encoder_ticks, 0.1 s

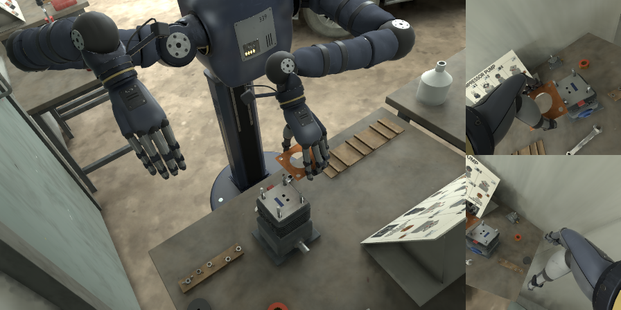R joints 26 111 2 118 104 -73 28, 411 -396 445, 0 0 -100, 100 0 0, 96, tips 15 -12 123, 21 106 124, 4 106 125, -13 107 122, -28 104 102. L joints 82 2 -82 105 45 -98 98, 459 -127 245, 0 -13 -99, -100 1 0, 81, tips 14 1 124, 21 -99 126, 4 -92 126, -13 -94 122, -28 -94 107. Torso joints 692. Base. Camera 894 -457 894, -63 25 -74, 52 84 -16
2344,3306,2074,3389,3233,1220,2369,96,15,-12,123,21,106,124,4,106,125,-13,107,122,-28,104,102,2977,2075,1114,3248,2565,930,3161,81,14,1,124,21,-99,126,4,-92,126,-13,-94,122,-28,-94,107,692,0,0,2048

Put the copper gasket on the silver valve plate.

2355,3299,2060,3396,3224,1222,2372,96,15,-12,123,21,106,124,4,106,125,-13,107,122,-28,104,102,3003,2021,1085,3168,2576,970,3167,66,15,-16,125,21,-91,128,4,-90,125,-13,-91,122,-28,-93,108,697,0,0,2048
